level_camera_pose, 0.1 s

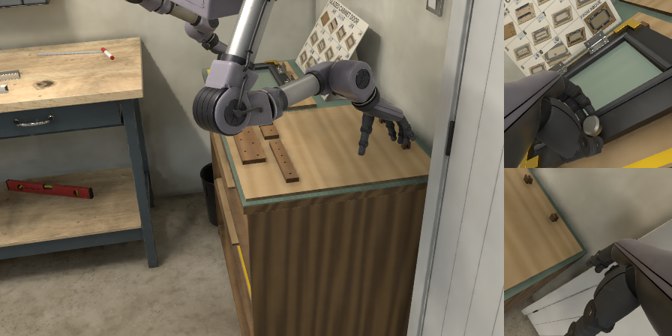R 287 670 1235, 4 100 -9, 84 2 54, 96, tips 15 -12 123, 26 105 124, 5 106 125, -16 106 122, -40 102 103. L -115 782 2014, -1 100 -1, -96 -1 -27, 33, tips 15 -23 124, 23 -71 125, 5 -71 126, -11 -40 64, -27 -38 58. Base. Camera 843, -2 51 86, 100 4 0
R572668559504600491584502554096t500500500i500500500m500500500r500500500l500500500 L471695754499600499404499473033t500500500i500500500m500500500r500500500l500500500 B500500500

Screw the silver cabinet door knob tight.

R572667559504600491584502554096 L472695754500600500414500449034t500501500i500499500r500500501l500500501
